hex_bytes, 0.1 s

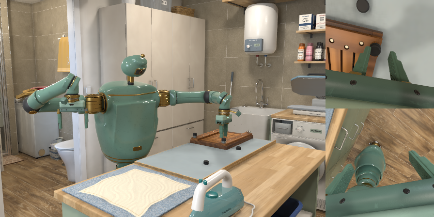R -430 284 1392, 0 100 0, -100 0 -10, 110. L 352 399 1675, 0 100 -1, -65 0 -76, 36. Base. Camera 497, 0 14 99, 100 0 0

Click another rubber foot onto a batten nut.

80080080080080080000084593B7F0800800800AC6800800800
